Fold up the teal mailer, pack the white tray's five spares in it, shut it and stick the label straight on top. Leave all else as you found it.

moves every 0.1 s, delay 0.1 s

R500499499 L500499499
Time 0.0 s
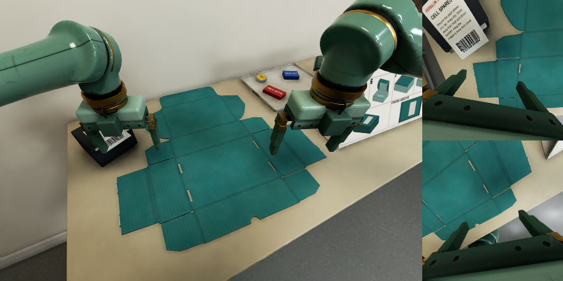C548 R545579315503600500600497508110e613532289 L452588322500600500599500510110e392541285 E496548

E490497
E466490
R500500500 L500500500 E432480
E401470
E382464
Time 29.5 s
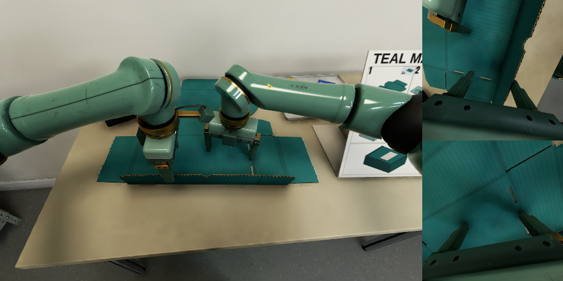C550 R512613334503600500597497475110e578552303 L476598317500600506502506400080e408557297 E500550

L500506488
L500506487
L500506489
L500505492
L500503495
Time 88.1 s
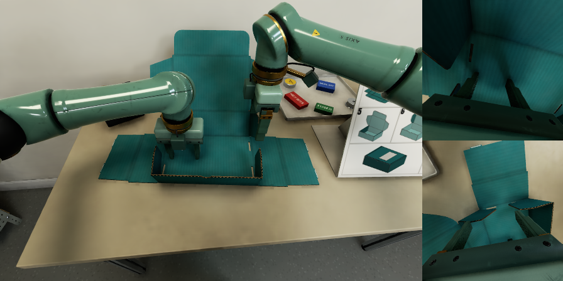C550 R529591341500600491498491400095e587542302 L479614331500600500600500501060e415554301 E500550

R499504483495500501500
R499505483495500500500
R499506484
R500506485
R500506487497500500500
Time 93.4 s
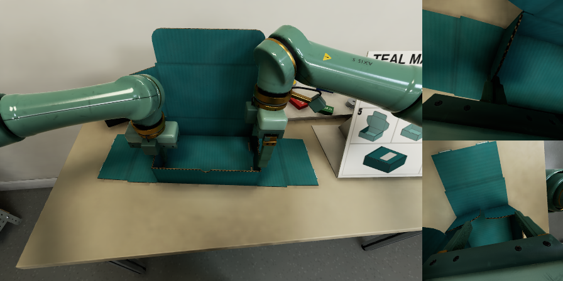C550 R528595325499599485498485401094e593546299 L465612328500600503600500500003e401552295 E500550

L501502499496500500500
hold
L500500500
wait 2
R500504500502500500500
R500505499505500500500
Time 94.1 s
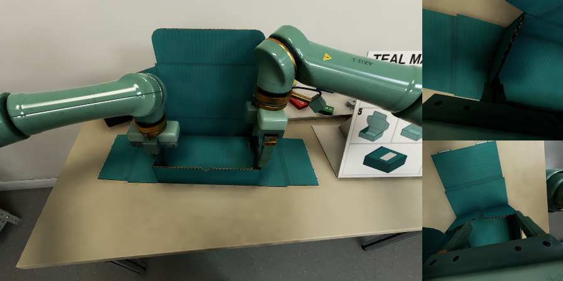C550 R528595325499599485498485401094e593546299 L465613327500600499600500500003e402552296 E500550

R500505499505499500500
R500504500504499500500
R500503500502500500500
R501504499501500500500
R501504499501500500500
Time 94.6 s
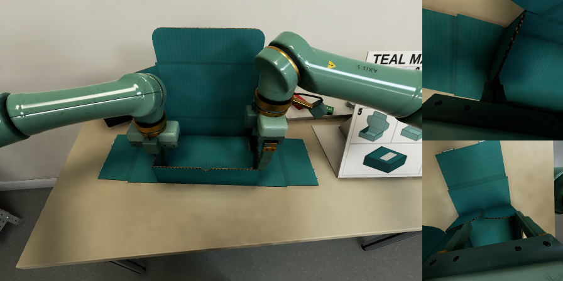C550 R528596325500600494499494400095e595547298 L465613327500600499600500500003e402552296 E500550

hold
hold
L500500500499500500524
L500499500
hold
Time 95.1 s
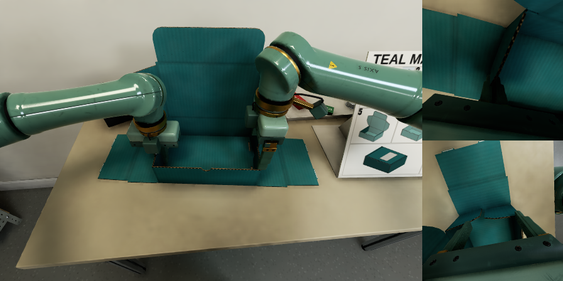C550 R528596324499600494498494400095e595547298 L465613327500600498600500500020e402552296 E500550

hold
L500500500501500500500
L500500501502500500500
L500500504
L499500507
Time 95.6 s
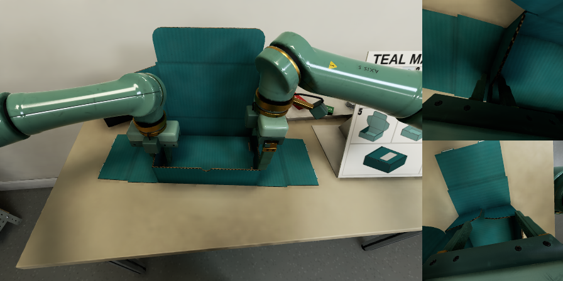C550 R528596324499600494498494400095e595547298 L465613328500600499600500500027e402552296 E500550

L499501508
L500500506
L500499504
hold
hold
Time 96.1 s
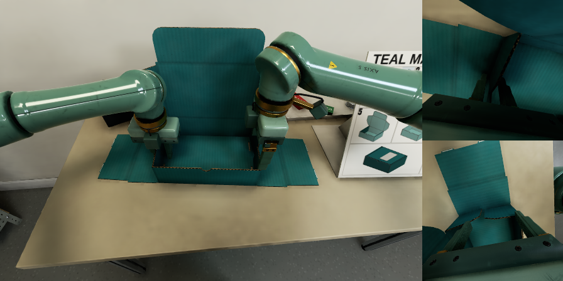C550 R528596324499600494498494400095e595547298 L464613331500600499600500500027e403552296 E500550

hold
L501501500500500500494
L502502499
hold
hold
L500500500
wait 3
L500500500500500500480
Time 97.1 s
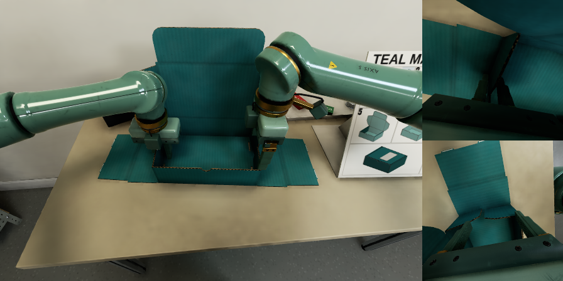C550 R528596324499600494498494400095e595547298 L465614331500600500600500500020e404553296 E500550

hold
hold
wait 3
L501502499
L502507498501500500500
L502510498
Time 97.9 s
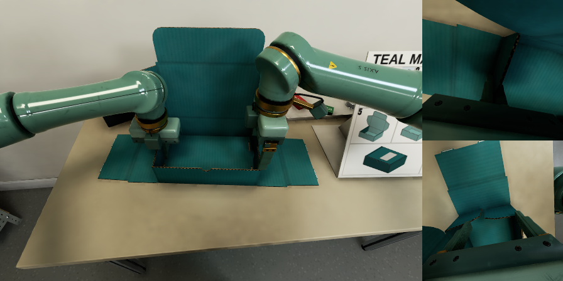C550 R528596324499600494498494400095e595547298 L465614331500600500600500500003e404553296 E500550

L501512498
hold
R500504501
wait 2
R501496501501499500491 L500511498
R503488501501496500500
R507486500501490500500
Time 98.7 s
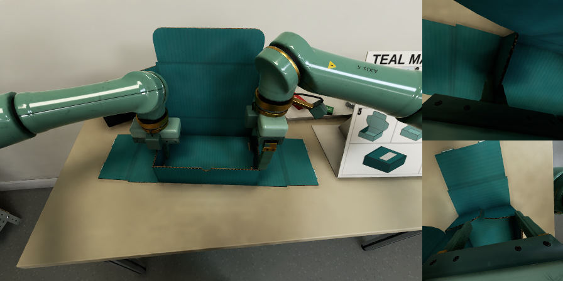C550 R528595324499600494499494400085e595547298 L465614331500600500600500500003e404553297 E500550

R510490499501485500500
R512494500501483500500 L501510498
R512496501500483500500e510496495
R512497501500483500500
R512498500501483500500
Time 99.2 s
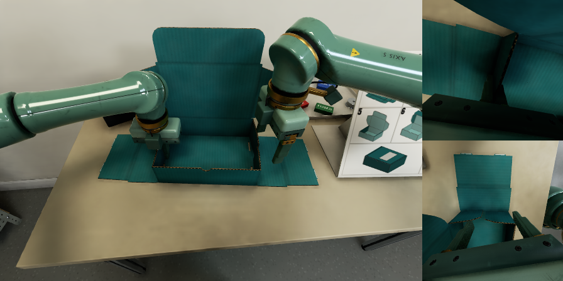C550 R534590324501600495528495404085e601541295 L465614331500600500600500500003e404553297 E500550

R512498500501482500500
R512500501500482500500
R512501501500483500500 L500511498
R511502501500483501500
R512503501500483501500
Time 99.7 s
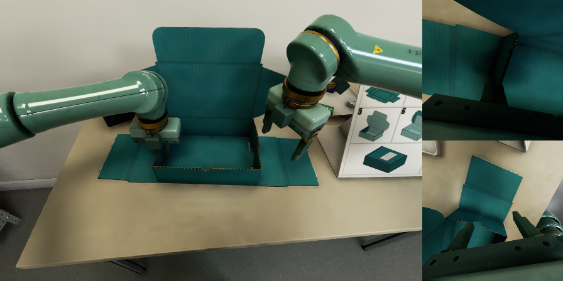C550 R541590324502600497559497419085e607539291 L465614331500600500600500500003e404553297 E500550

R512504501500483500500
R513505502500483500500
R512505503500483501500
R512505502500483501500
R512505502501483500500
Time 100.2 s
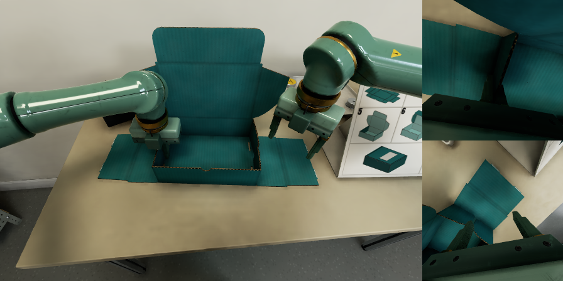C550 R547592324501600498582498443085e611538288 L465614331500600500600500500003e404553297 E500550

R512506503501483500500
R512506503500483501500
R512507503500483501500
R512510504500482501500
R512515505500483501500
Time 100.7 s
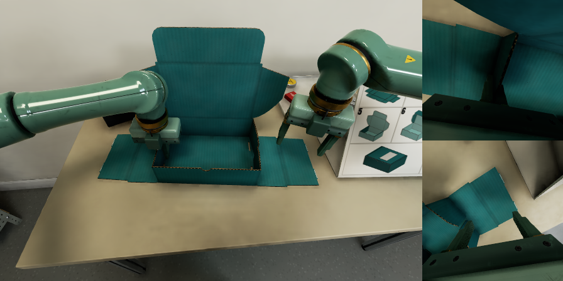C550 R554596326500600499596500473085e616538284 L465614331500600500600500500003e404553297 E500550

R512520505501484501500
R509526506501486501500
R506529506500490500500
R503526504500495500500
R501520502
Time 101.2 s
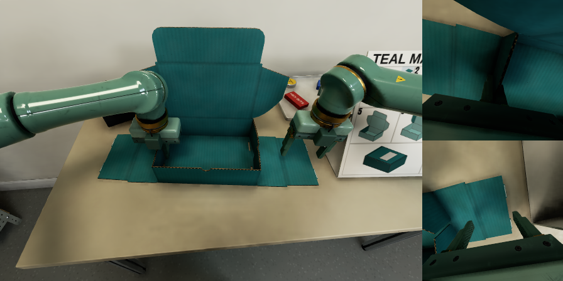C550 R559609328499600499600501498085e616543283 L465614331500600500600500500003e404553296 E500550

R500511501
hold
hold
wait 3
R500499500
hold
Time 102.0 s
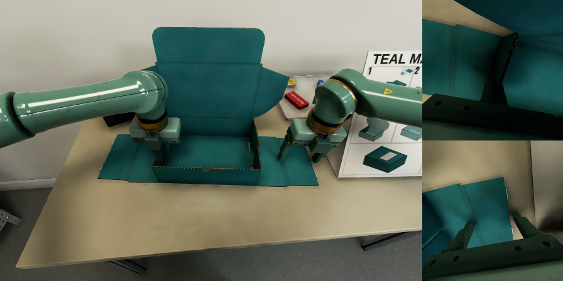C550 R559612328498600500600502498085e616545283 L465614331500600500600500500003e404553297 E500550

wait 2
R500501501
R500502501
R500502501
R501502500
R501502500
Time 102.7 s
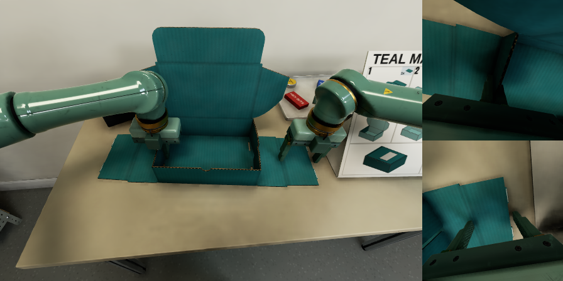C550 R559613328498600500600502498085e616545283 L465614331500600500600500500003e404553297 E500550

R500503500
hold
R500500500
hold
hold
hold
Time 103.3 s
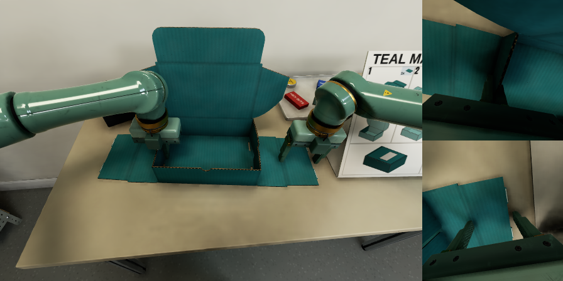C550 R559613328498600500600502498085e616545282 L465614331500600500600500500003e404553297 E500550

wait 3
R498500501
R495501501
R494501501
R494501500
R495501500
hold
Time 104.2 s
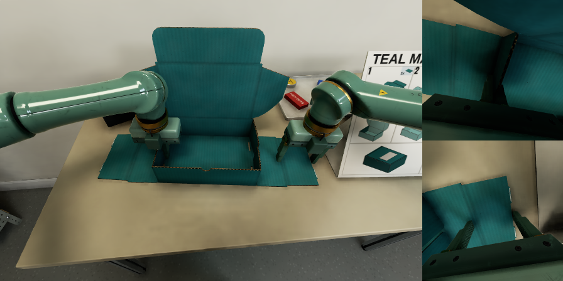C550 R557613328499600500600501498086e615545284 L465614331500600500600500500003e404553297 E500550

hold
R498500500
R497499500
R496498501
R496496501
R495495500
R495494500500499501500
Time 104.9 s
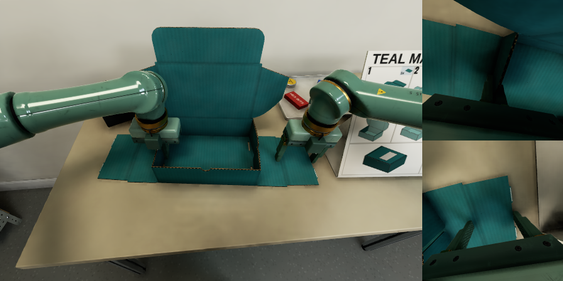C550 R557612329499600500600501498087e615545284 L465614331500600500600500500003e403553296 E500550

R495493500
R494492501
R494492501
R493493500
R493493500
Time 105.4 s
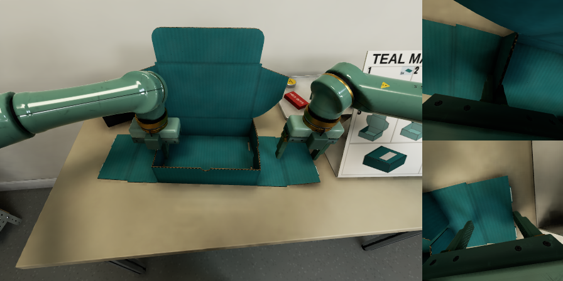C550 R556609329500600499600500498087e614543285 L465614331500600500600500500003e403553296 E500550

R493493500
R493493500
R493493500
R493494500
hold
